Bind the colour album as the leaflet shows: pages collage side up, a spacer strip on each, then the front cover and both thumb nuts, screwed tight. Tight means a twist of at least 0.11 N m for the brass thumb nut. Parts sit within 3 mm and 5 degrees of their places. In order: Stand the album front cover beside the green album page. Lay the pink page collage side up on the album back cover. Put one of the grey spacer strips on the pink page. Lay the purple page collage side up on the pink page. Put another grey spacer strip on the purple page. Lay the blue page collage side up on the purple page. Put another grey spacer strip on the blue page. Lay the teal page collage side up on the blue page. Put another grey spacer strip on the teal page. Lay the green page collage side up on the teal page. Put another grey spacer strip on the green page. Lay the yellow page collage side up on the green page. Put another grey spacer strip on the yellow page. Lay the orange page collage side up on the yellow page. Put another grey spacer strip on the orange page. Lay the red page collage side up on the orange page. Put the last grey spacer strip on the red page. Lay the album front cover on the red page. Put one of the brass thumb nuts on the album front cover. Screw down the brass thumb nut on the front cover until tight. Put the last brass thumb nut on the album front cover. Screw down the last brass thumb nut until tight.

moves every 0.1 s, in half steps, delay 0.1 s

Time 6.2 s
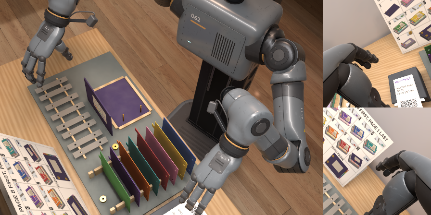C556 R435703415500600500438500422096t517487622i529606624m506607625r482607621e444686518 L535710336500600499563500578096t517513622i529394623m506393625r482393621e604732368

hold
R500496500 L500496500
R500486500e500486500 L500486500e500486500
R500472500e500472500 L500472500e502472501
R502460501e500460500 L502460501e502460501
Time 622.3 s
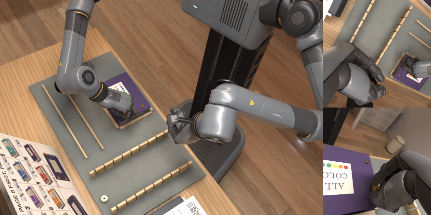C556 R481761418507600500600493495003t518540622i525561624m506558624r486543556e451698499 L519711386470536588505408539005t517464624i524442624m506442624r486442621e623693371

hold
hold
hold
hold
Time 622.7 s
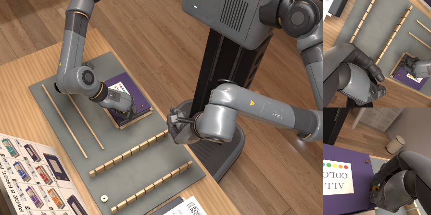C556 R481761418507600500600493495003t518540622i525561625m506558624r486543556e451698499 L519711386470536588505408539005t517464624i524442624m506442624r486442621e623693371

hold
hold
hold
hold
hold
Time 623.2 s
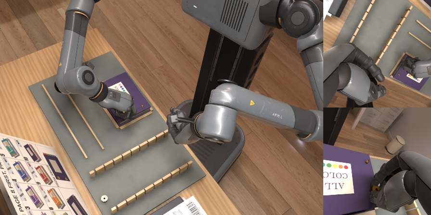C556 R481761418507600500600493495003t518540622i525561625m506558624r486543556e451698499 L519711386470536588505408539005t517464624i524442624m506442624r486442621e623693371

hold
hold
hold
hold
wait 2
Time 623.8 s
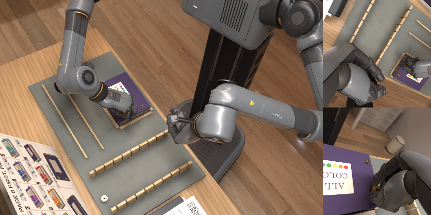C556 R481761418507600500600493495003t518540622i525561625m506558624r486543556e451698499 L519711386470536588505408539005t517464624i524442624m506442624r486442621e623693371

hold
hold
hold
Ri499493498
hold
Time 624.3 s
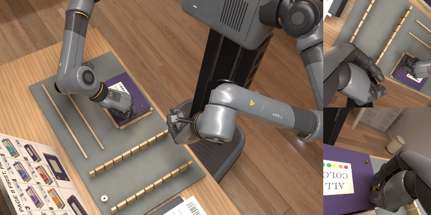C556 R481761418507600500600493495003t518540622i525561625m506558624r486543556e451698499 L519711386470536588505408539005t517464624i524442624m506442624r486442621e623693371

hold
hold
hold
hold
hold
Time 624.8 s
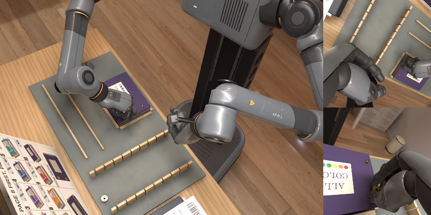C556 R481761418507600500600493495003t518540622i525561625m506559624r486543556e451698499 L519711386470536588505408539005t517464624i524442624m506442624r486442621e623693371

hold
hold
R503504499500506500500
R502504501500510500500
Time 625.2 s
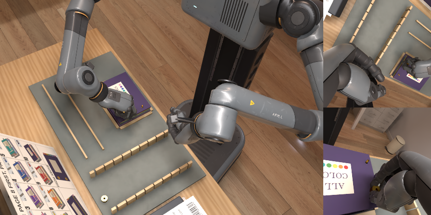C556 R481761418507600500600493495003t518540622i525561625m506558624r486543556e451698500 L519711386470536588505408539005t517464624i524442624m506442624r486442621e623693371

R502504501500516500500
R502504501500522500500
R503504502498524499500
R503504502498522499500
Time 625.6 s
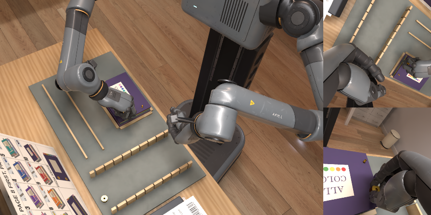C556 R481761418506600499598494484003t518540622i525561625m506558624r486543556e451698503 L519711386470536588505408539005t517464624i524442624m506442624r486442621e623693371

R503504499501518498500
R503504499501514498500
R503504499498508499500
Rt500507498m500496498
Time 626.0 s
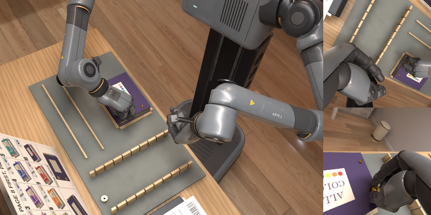C556 R482761419506600499595494471003t518540622i525561625m506557624r486543556e451698506 L519711386470536588505408539005t517464624i524442624m506442624r486442621e623693371

Rt500508497
hold
R504504500
hold
